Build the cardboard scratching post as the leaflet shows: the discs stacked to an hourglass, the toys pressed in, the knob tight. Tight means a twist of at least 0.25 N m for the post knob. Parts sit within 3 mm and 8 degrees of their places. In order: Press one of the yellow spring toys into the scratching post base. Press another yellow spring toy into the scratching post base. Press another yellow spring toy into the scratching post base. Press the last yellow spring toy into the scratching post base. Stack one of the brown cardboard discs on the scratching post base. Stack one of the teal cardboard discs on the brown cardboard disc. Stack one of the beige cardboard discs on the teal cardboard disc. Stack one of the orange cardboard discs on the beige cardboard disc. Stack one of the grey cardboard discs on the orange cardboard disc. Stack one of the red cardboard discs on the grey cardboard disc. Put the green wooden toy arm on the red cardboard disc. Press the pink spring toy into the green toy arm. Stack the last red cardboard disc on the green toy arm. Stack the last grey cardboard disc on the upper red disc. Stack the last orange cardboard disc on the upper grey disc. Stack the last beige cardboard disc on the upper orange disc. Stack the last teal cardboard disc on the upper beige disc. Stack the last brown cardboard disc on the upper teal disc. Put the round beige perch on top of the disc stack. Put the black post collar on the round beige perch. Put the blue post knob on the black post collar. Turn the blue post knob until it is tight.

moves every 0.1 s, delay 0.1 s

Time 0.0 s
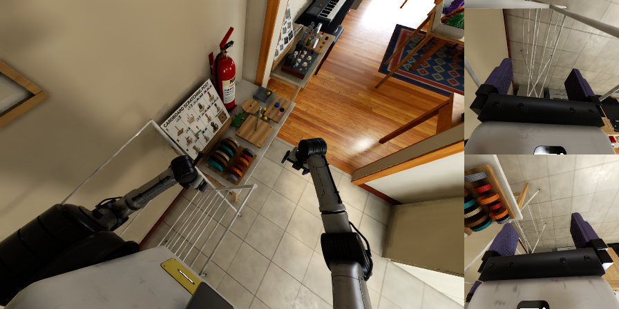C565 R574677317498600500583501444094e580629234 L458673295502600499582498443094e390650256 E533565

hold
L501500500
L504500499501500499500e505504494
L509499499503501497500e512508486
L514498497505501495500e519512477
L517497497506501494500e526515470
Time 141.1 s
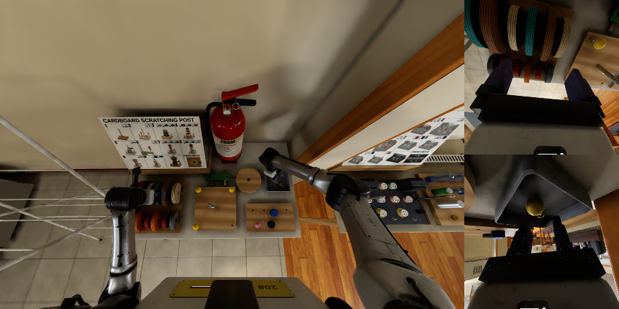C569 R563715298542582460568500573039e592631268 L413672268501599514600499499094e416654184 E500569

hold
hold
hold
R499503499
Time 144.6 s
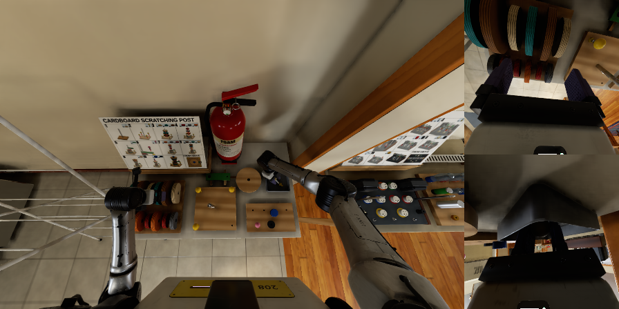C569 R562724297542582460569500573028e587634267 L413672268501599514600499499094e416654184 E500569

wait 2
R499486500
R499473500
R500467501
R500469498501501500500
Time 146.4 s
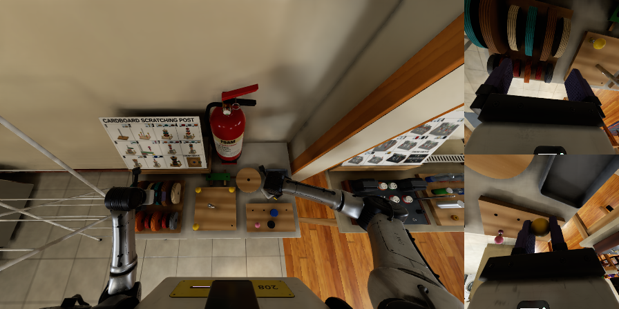C569 R547698276514599497583490555028e616630248 L413672268502599514600499499094e416654184 E500569

R487490480512505507500
R486491480511505507500
R482494480511506507500
R478499482512506506500
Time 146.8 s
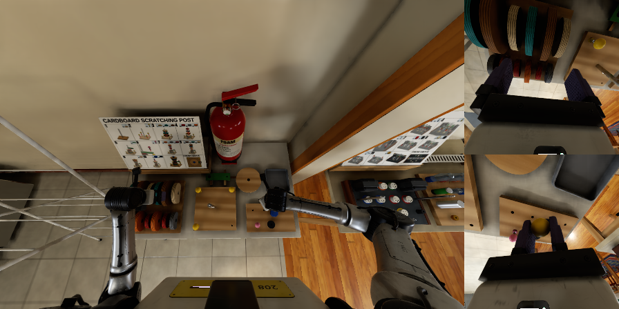C569 R541694268504599513588491546028e618633240 L413672268502599514600499499094e416654184 E500569

R475501483512505506500
R475501483512505507500
R476501482512505507500
R477501482512505507500e486515483
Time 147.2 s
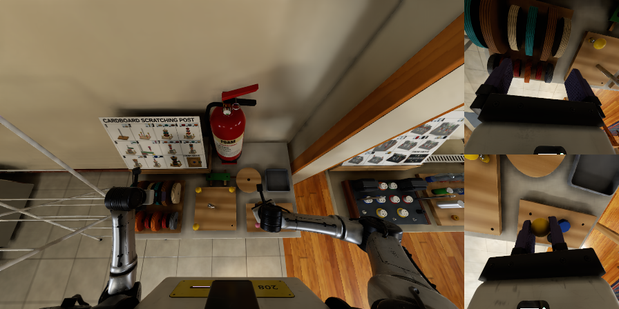C569 R531693260496595530593492537028e613640232 L413672268501599514600499499094e416654184 E500569

R476501482512505507500
R477501483512505506500
R477501482512505506500
R477501482512505507500
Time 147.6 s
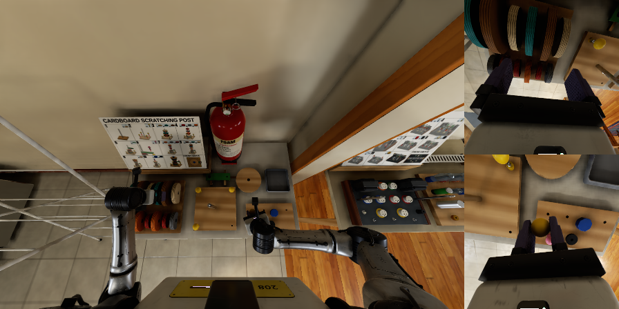C569 R521694253490588547596495529028e606647224 L413672268501599514600499499094e416654184 E500569

R477501482512505507500e482513481
R477501483511505506500
R474507485509504505500
R471513485508503504500
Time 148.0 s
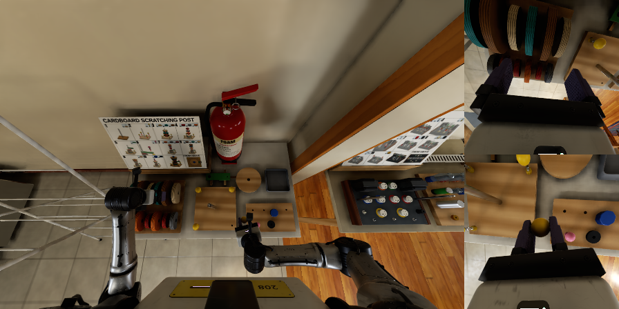C569 R511694246486577562598501521028e598652216 L413672268501599514600499499094e416654184 E500569

R470516485507503504500e470513487
R473516487506503504500
R484519493
R496520498
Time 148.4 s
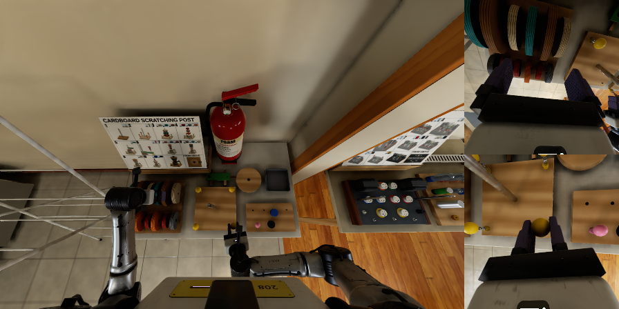C569 R499700240485570570599505517028e587657211 L413672268501599514600499499094e416654184 E500569

R501513501500500500500
R501505501
hold
hold
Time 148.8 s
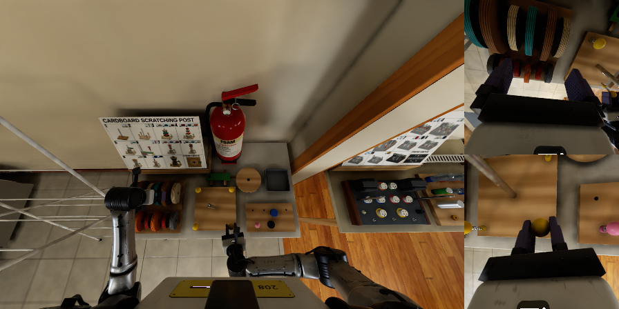C569 R499705240485570570599505516028e586657210 L413672268501599514600499499094e416654184 E500569

R501501500
hold
R501502499
R501502500
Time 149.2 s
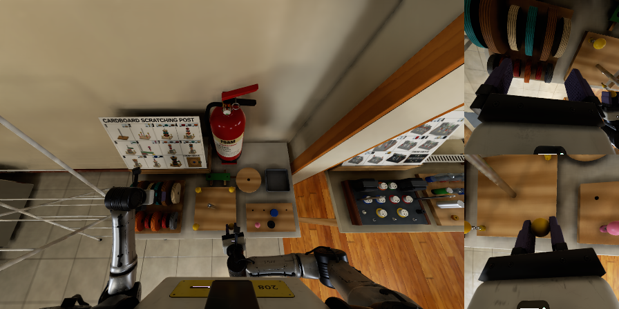C569 R499705240485570570599505516028e586657210 L413672268501599514600499499094e416654184 E500569

R501502500
hold
R500502501
R500502501
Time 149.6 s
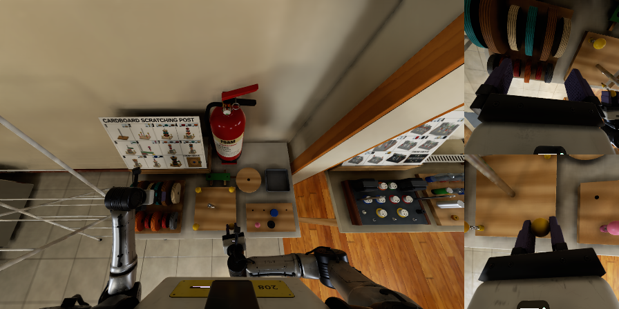C569 R499706240485570570599504517028e586657210 L413672268501599514600499499094e416654184 E500569

hold
hold
R501500500
R501500500501499500500
hold
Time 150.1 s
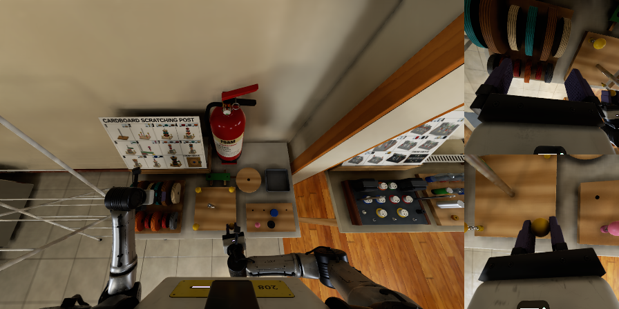C569 R500707240485570570599504517028e587657210 L413672268501599514600499499094e416654184 E500569

R501500500500500500500
hold
R500501500
hold
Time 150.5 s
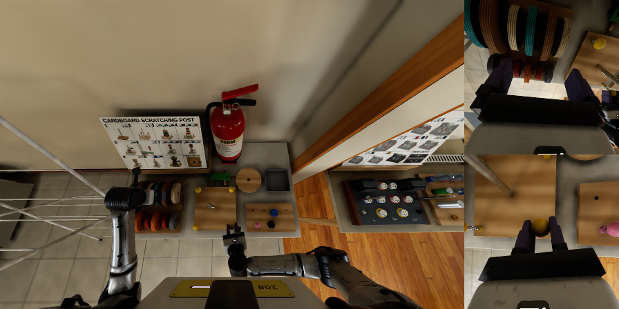C569 R500707240485569570598504517028e587657210 L413672268501599514600499499094e416654184 E500569

R500501500
R500501500
R500501500
R500501500e499500504
R500502500
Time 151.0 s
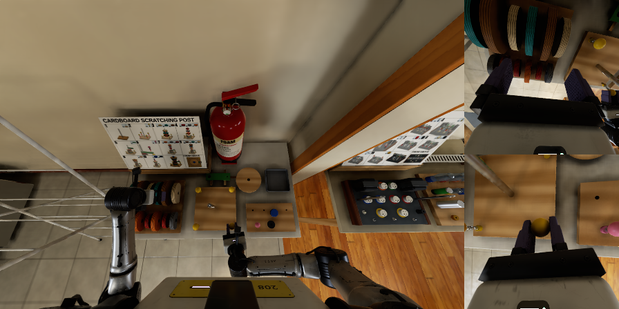C569 R500707240485569570598505517028e587657211 L413672268501599514600499499094e416654184 E500569

hold
hold
R500501500
R500502501
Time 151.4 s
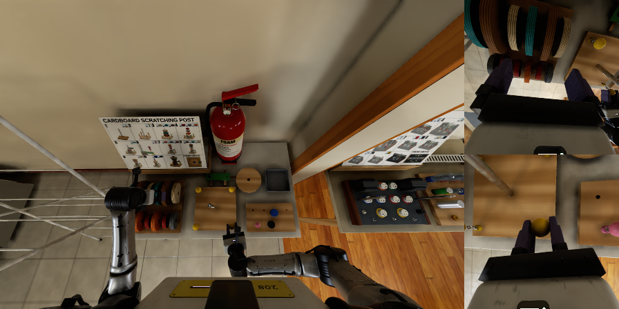C569 R500708240485569570598505517028e586657211 L413672268501599514600499499094e416654184 E500569

hold
R501501500
hold
R500501500
hold
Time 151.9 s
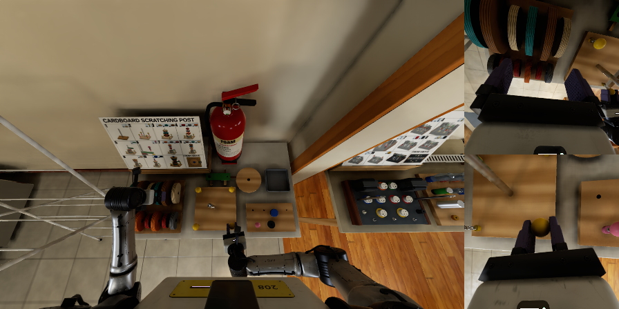C569 R500709240485569570598505517028e586657211 L413672268501599514600499499094e416654184 E500569

R500501500
hold
R500501500
R500501500
R500501500
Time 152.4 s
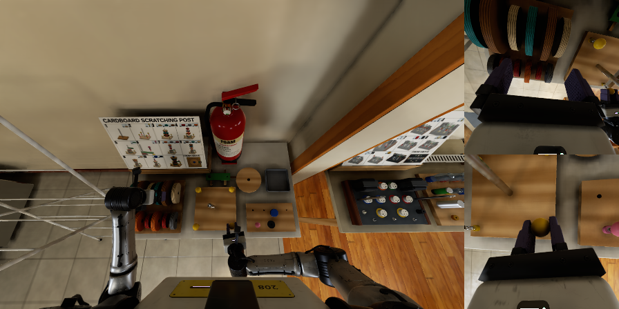C569 R500709240485569570598504517028e586657211 L413672268501599514600499499094e416654184 E500569

R500501500
R500501501
R500502501
hold
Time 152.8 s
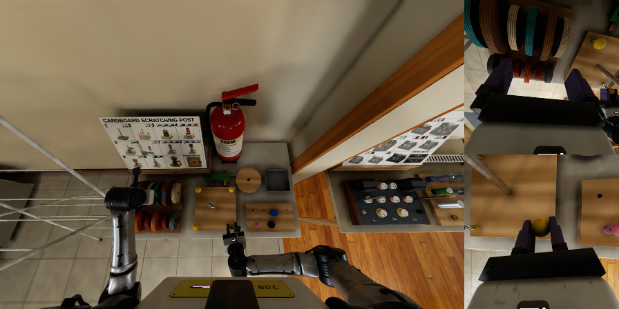C569 R500710240485570570598505517028e586657211 L413672268501599514600499499094e416654184 E500569

hold
R500501501
R500502500
R500502500
hold
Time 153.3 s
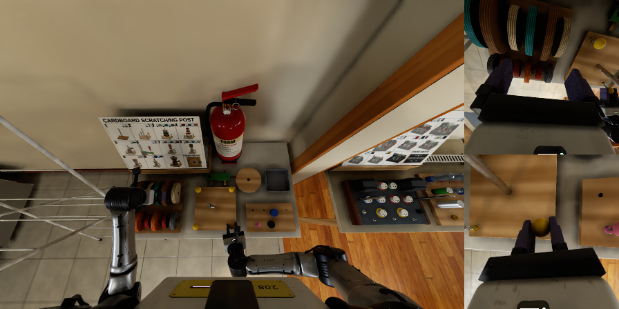C569 R500710240485569570598505517028e586657211 L413672268501599514600499499094e416654184 E500569

R500502500
R500502501
hold
R500502501
hold
R500500500500500500500
R500500501
hold
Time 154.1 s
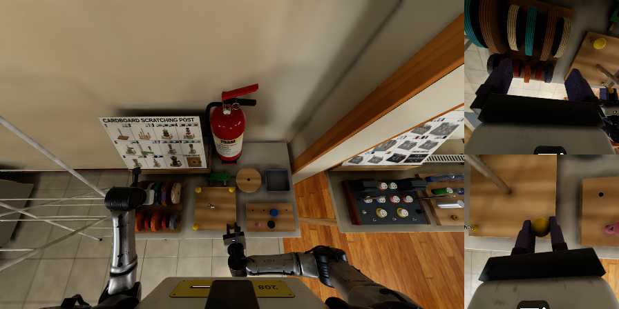C569 R500710240484569571598505517028e586657211 L413672268501599514600499499094e416654184 E500569

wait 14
R500499501
hold
R500500501
hold
hold
hold
hold
hold
R500500501500500500514
hold
hold
hold
hold
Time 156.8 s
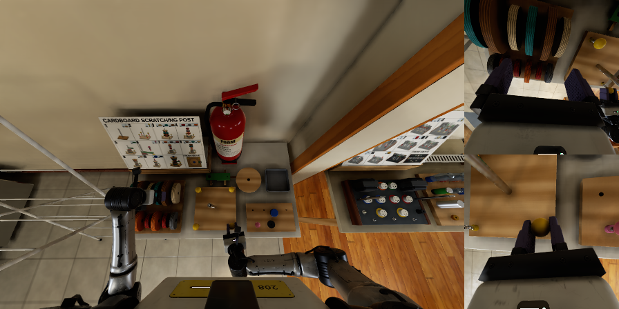C569 R500710240484569571598505517034e586657211 L413672268501599514600499499094e416654184 E500569

hold
R500499498
R501494495
R502489491
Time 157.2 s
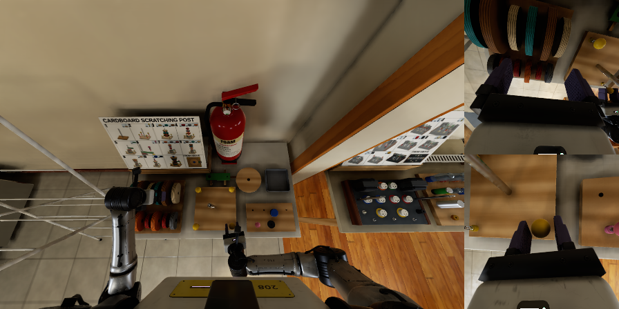C569 R500709240484569571598505517042e586657210 L413672268501599514600499499094e416654184 E500569

R502486489
R502485489
R502484489
R502484491500499500500
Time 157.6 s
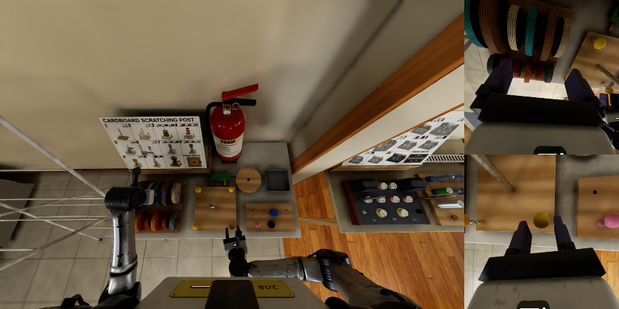C569 R501704236484569571598505517042e588656207 L413672268501599514600499499094e416654184 E500569

R503482500503494501500e513496508
R504479511506488503500
R505477517507485505500
R505476516507484505500
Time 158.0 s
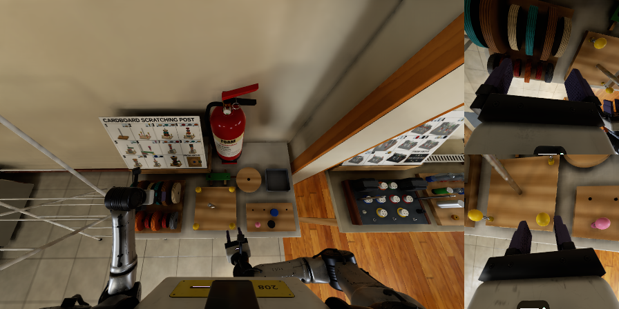C569 R502694238471564572595508532042e596653213 L413672268502599514600499499094e416654184 E500569

R504476515507484505500
R504476516507485505500e525484526
R504476517507485504500
R504476517507484504500
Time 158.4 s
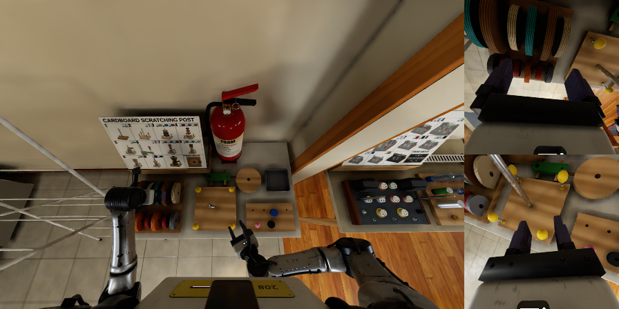C569 R503684243453555569586510551042e607646223 L413672268501599514600499499094e416654184 E500569

R504476515507484505500
R504476515507485505500
R503476515507485505500e520476523
R503476515507485505500
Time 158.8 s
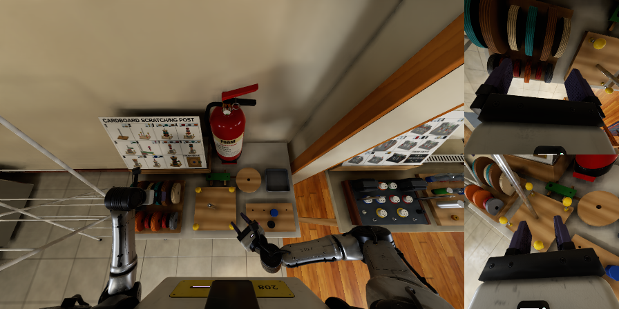C569 R504674249435545561571508570042e616637233 L413672268502599514600499499094e416654184 E500569

R504476515507484505500
R505476514506484505500
R505476513506485505500
R504477511507486504500e515477513
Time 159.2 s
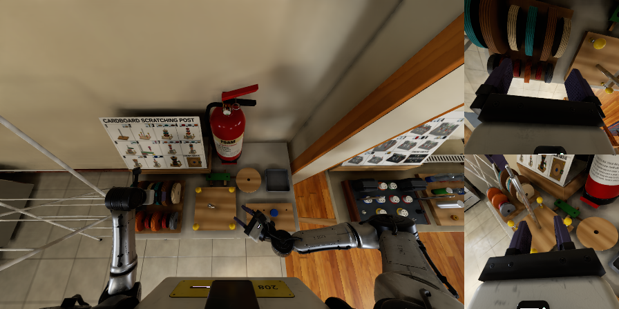C569 R506663255419534548552506585042e625626240 L413673268502599514600499499094e416654184 E500569

R502486506504491503500
hold
hold
R499500500500500500500
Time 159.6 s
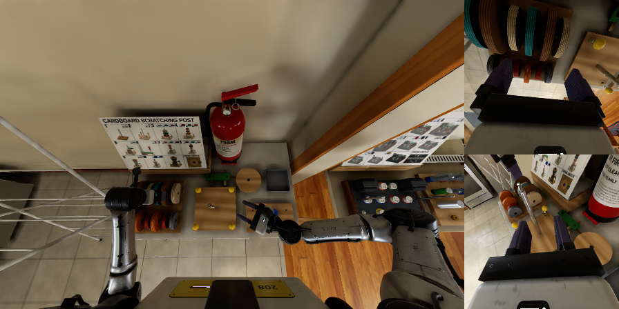C568 R507658257413529540543503590042e627622242 L413672268502599514600499499094e416654184 E500569

hold
hold
hold
R500497500 L500501500
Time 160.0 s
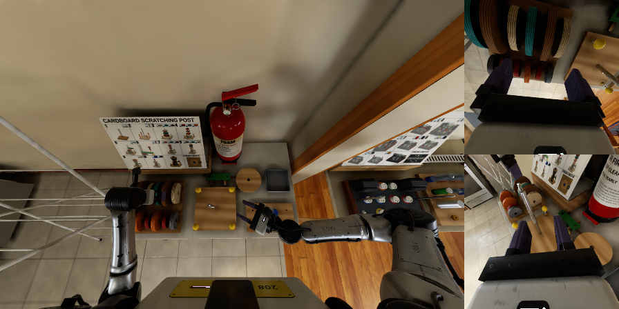C569 R507658257413529540543503590042e627622242 L413672268501599514600499499094e416654184 E500569

R500493500e500492500 Le502492497
R501488500e500486500 Le503486495
R500485500e500484499 Le503483495
R500485500e500484499 Le503484495
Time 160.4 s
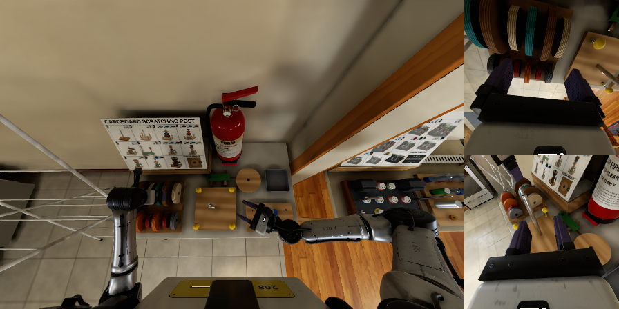C569 R503659254413529541544503590042e624622238 L410677265502599514600499498094e413654180 E500569

R500485500e500485500 Le503484496
R500488500e500488500 L500499500e502488497
R500493500
hold
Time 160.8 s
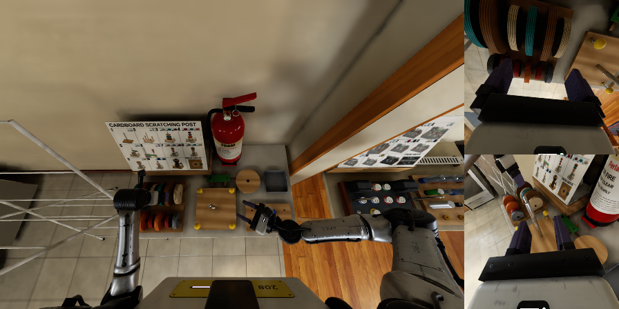C569 R507656255413529541543503590042e627620239 L413680266502599514600499498094e417652180 E500569

hold
R500499500
hold
hold
L501506502500500500460
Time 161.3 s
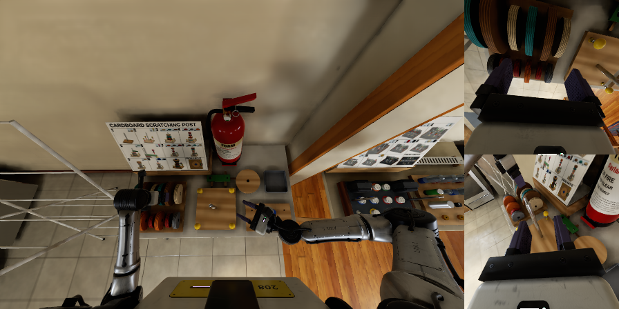C569 R507656255413529541543503590042e627621239 L413680266502599514600499498094e417653180 E500569

L502512504501500500460
L503515505501500500460
L503515504501500500460
L502514504502500500460
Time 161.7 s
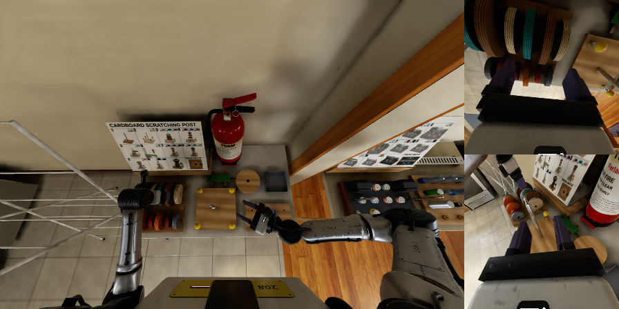C569 R507656255413529541543503590042e627621239 L414685268502599515600499498076e419653180 E500569

L502514504502500499460
L502514504
L502513504501500500500
L502513504
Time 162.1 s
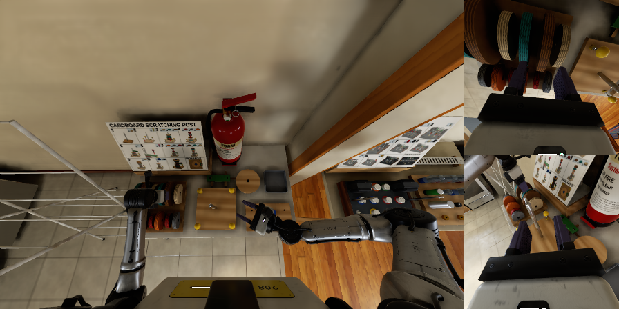C569 R507656255413529541543503590042e627621239 L415692270502599517600498498040e420654181 E500569

L502513504501500500500
L501508503
hold
hold
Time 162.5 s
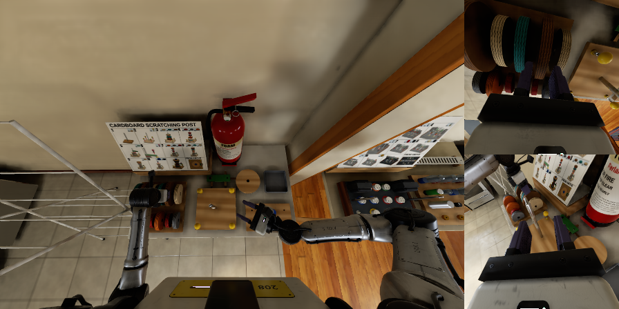C569 R507656255413529541543503590042e627621239 L415696271502598518600498498032e421654181 E500569

L500507501
L501514503
L501517504
L501516504
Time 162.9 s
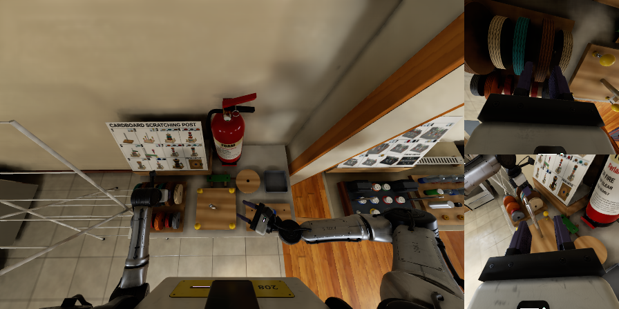C569 R507656255413529541543503590042e627621239 L416700272502598518600498498032e422654182 E500569

L500515504
L500514503
L500509502
hold
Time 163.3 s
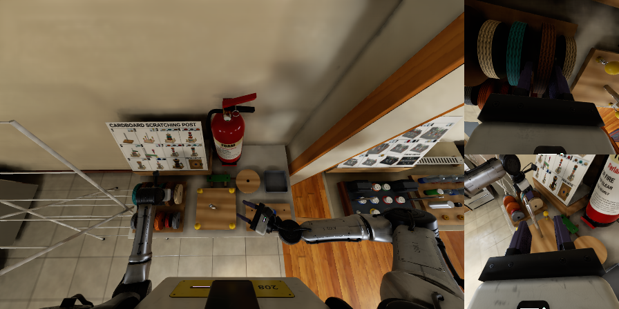C569 R507656255413529541543503590042e627621239 L416706273502598518600498498032e422655184 E500569

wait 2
L500500500500500500495
hold
L500500500500500500495
hold
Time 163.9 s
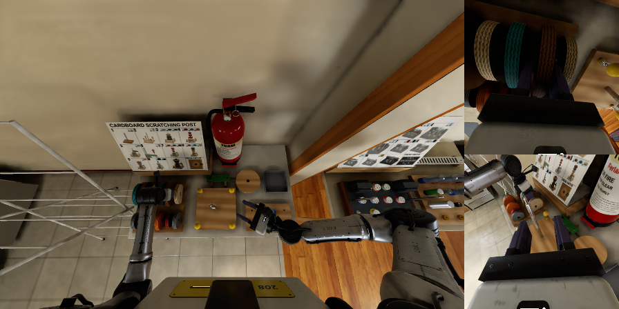C569 R507656255413529541543503590042e627621239 L416706273502598518600498498031e422655184 E500569

L500500500500500500495
hold
L500500500500500500495
hold
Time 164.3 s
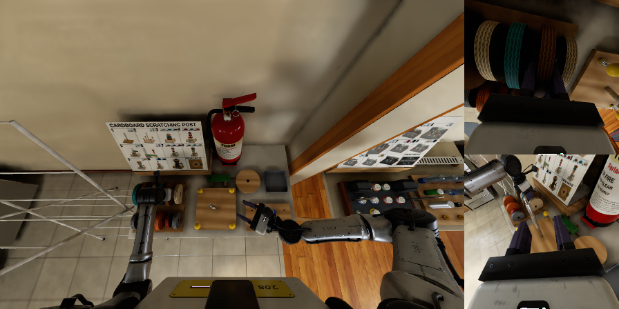C569 R507656255413529541543503590042e627621239 L416706273502598518600498498018e422655184 E500569

L500500500500500500495
hold
L500500500500500500495
L500500500500500500504
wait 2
L500494500
L500485500
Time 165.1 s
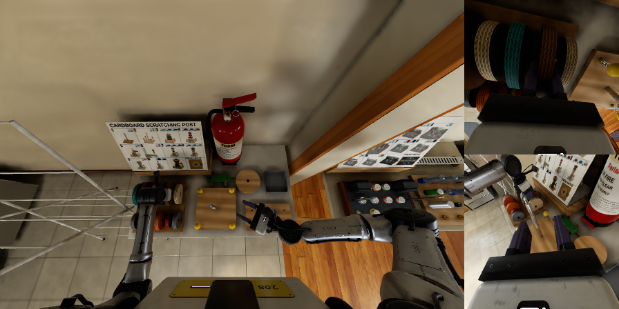C569 R507656255413529541543503590042e627621239 L416705273502598518600498498017e422655184 E500569

L500469500
L500455500
L500450500e496497503
L500452500500500501500
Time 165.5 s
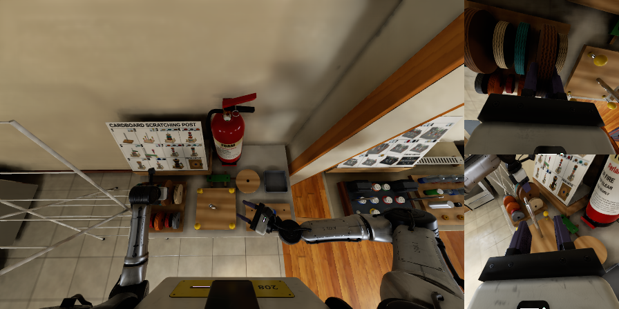C569 R507656255413529541543503590042e627620239 L416688273502598518600498498017e420654184 E500569

L503462499503504505500
L505473498507508510500
L509480496509509512500
L512483496509509512500
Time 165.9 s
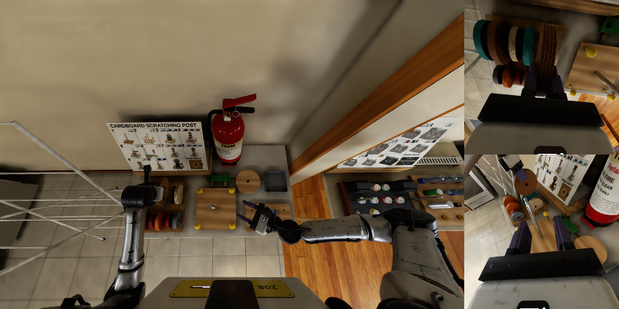C569 R507657255413529541543503590042e627621239 L418676272492596527599511489017e417653181 E500569

L513486496509509513500
L514489495510510513500
L515490495510510513500
L515490495509509512500
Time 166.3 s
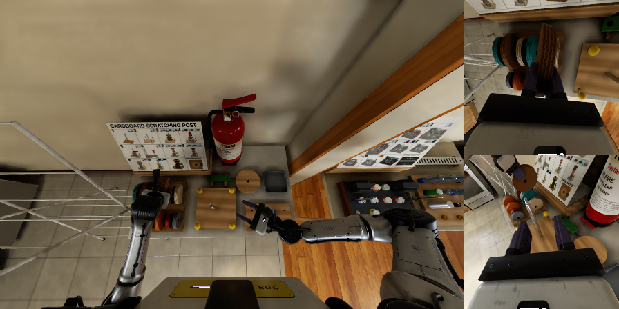C569 R507657255413529541543503590042e627621239 L424670270479588542592532479017e416650174 E500569

L515490495509509512500
L515490494509510513500
L515491493509510513500
L515492493510509513500
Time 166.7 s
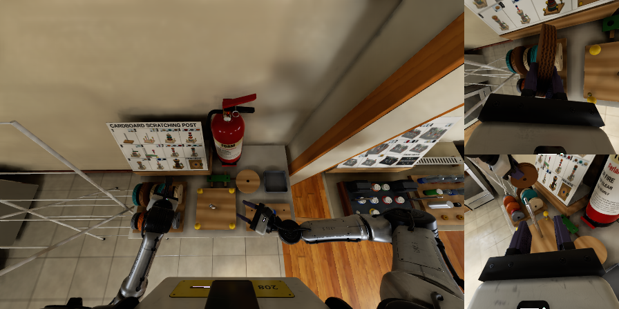C569 R507657255413529541543503590042e627621239 L431666267470577556581552472017e416648167 E500569

L515492492510509513500
L515491491509510512500
L515492492509510512500
L516492493509509513500
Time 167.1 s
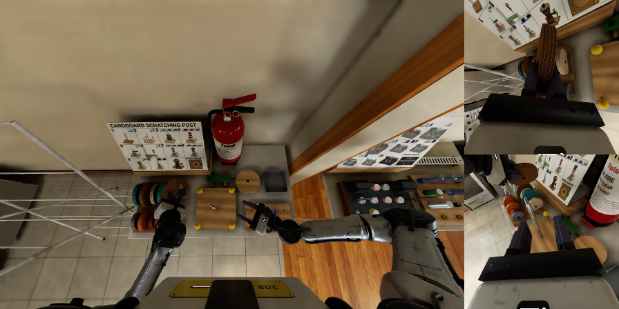C569 R507657255413529541543503590042e627621239 L438663263466562571565570470017e416644160 E500569

L516493492509509513500
L515493492510510512500
L514493491510510513500
L514492491509509513500
